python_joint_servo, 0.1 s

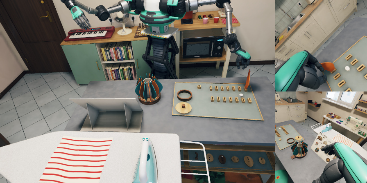R joints 82 27 -22 54 83 -113 -18, 533 -213 1339, -34 26 -90, 59 81 1, 96, tips 15 -12 123, 21 106 124, 4 106 125, -13 107 122, -28 104 102. L joints 76 122 -107 99 52 -62 104, 109 732 994, 0 -1 -100, 31 -95 1, 4, tips 15 -33 124, 16 -60 125, 6 -44 74, -10 -41 66, -21 -39 59. Torso joints 405. Base. Camera 1333 901 1764, -56 -53 -63, -60 79 -13
right.servo_j([1.429, 0.464, -0.388, 0.939, 1.450, -1.968, -0.316])
right.gripper.move(0.096)
right.move_thumb(0.015, -0.012, 0.123)
right.move_index(0.021, 0.106, 0.124)
right.move_middle(0.004, 0.106, 0.125)
right.move_ring(-0.013, 0.107, 0.122)
right.move_little(-0.028, 0.104, 0.102)
left.servo_j([1.325, 2.136, -1.873, 1.736, 0.903, -1.080, 1.818])
left.gripper.move(0.004)
left.move_thumb(0.015, -0.033, 0.124)
left.move_index(0.016, -0.060, 0.125)
left.move_middle(0.006, -0.044, 0.074)
left.move_ring(-0.010, -0.041, 0.066)
left.move_little(-0.021, -0.039, 0.059)
torso.move(0.405)
base.move(0.000, 0.000, 0.000)

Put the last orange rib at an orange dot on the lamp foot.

right.servo_j([1.428, 0.464, -0.388, 0.938, 1.449, -1.967, -0.318])
left.servo_j([1.342, 2.105, -1.895, 1.562, 0.978, -1.048, 1.763])
left.gripper.move(0.005)
left.move_index(0.015, -0.062, 0.125)
